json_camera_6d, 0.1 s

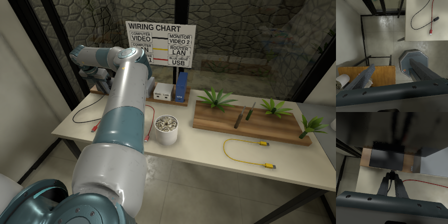R -360 -123 913, 7 47 88, 98 15 -15, 19. L -690 -65 520, 0 73 69, 100 6 -7, 128. Base. Camera 1397, 0 -73 -69
{"right": {"position": [-0.360, -0.123, 0.913], "rotation": [0.201, -0.870, 0.451, 0.977, 0.145, -0.154], "gripper": 0.019}, "left": {"position": [-0.690, -0.065, 0.520], "rotation": [0.091, -0.683, 0.725, 0.996, 0.062, -0.067], "gripper": 0.128}, "base": [0.000, 0.000, 0.000]}

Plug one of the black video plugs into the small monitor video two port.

{"right": {"position": [-0.357, -0.131, 0.920], "rotation": [0.201, -0.873, 0.444, 0.977, 0.147, -0.153], "gripper": 0.000}, "left": {"position": [-0.690, -0.065, 0.520], "rotation": [0.091, -0.684, 0.724, 0.996, 0.063, -0.066], "gripper": 0.128}, "base": [0.000, 0.000, 0.000]}
